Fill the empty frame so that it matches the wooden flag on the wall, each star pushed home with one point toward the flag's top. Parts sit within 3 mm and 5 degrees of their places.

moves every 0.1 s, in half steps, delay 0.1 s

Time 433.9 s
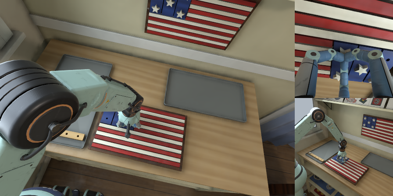C562 R497692317500600500415500553000t500493629i507504629m494504629e461560277

R498490499t500505498i493496496m507495496
R500490500m507495495
Rt500502503i499499503m501498503
Ri498499502m502498502
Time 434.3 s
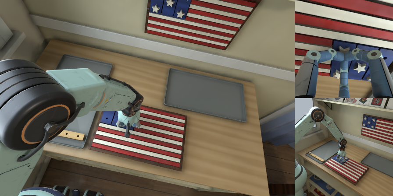C562 R496690316500600500415500553000t500493633i507504632m494504633e460559277

Rt500503501i497499502
Rt500503498i497498498m503498498
Rt500505496i495497496m506496495
R500498500t500500497i500499497m501499496
Rt500490499i508504499m492504498
R501498498t500483500i514508500m486507500
Rt500485500i513508501m486507501
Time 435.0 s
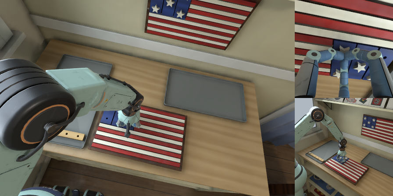C562 R497690316500600500415500553002t500491632i508504632m492505632e460559277

Rt500491500
R500500500
hold
hold
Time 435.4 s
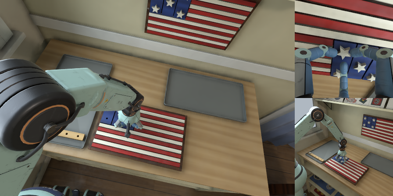C562 R497690316500600500415500553033t500475633i521512633m479512633e460559276

R496494499
R489488498
R473484497
R455484496500498500500
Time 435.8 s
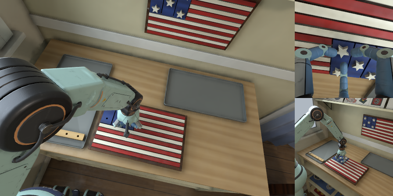C562 R494688316500600500415500553033t500475633i521512633m479512633e458556276

R431490495
R411498496500498500500
R403502498
R405502499499498502500
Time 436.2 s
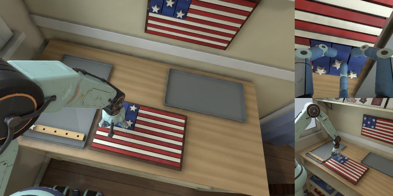C562 R476686315501600500414501551033t500475633i521512633m479512633e449551276

R406502497
R407504495
R408502494500498500500
R408502494
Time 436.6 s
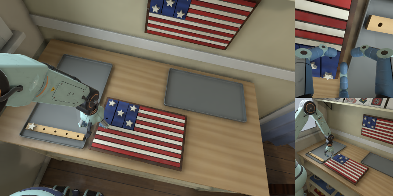C562 R455687314501600500414501550033t500475633i521512633m479512633e438548277

R405502494501498503500
R405502494501498503500
R408500494499498502500
R408500494499498502500
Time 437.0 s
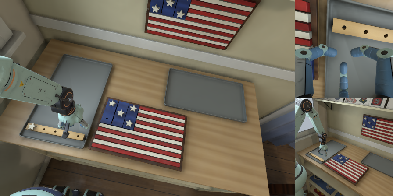C562 R435687313501600500413501549033t500475633i521512633m479512633e427546277

R408502494
R410502495502498501500
R408502494
R407502495499498502500
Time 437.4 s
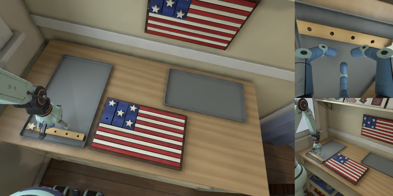C562 R417688312501600500412501548033t500475633i521512633m479512633e418545277

R406504497499496502500
R406506497
R416512496
R435520497501498503500
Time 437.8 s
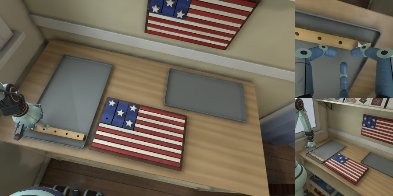C562 R394689311501600500411501547033t500475633i521512633m479512633e404546278

R458520498
R477516499
R489508498
hold
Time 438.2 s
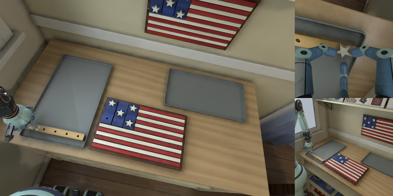C562 R388692311500600500411500546033t500475633i521512633m479512633e400549280

hold
hold
R499504497
R497506493497500501500
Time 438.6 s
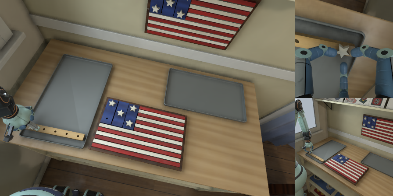C562 R388693310500600500411500546033t500475633i521512633m479512633e400549280

R497510493
R499514497500500500500
R500514500
R500510500
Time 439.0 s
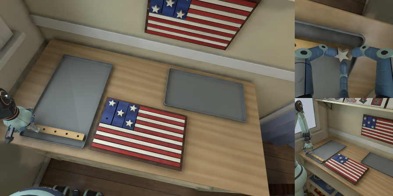C562 R387695310500600499411500546033t500475633i521512633m479512633e399551282

R500504500
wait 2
Rt500506500i495497500m505498500
hold
Rt500505500m505498500
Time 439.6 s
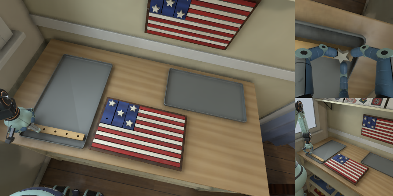C562 R387696310500600500411500546028t500478633i519511633m481511633e399551282

Rt500499500i495497500m505497500
Ri500499499m505497499
Rt500500499i499499499m501499499
Rt500504497i497498497m502498497
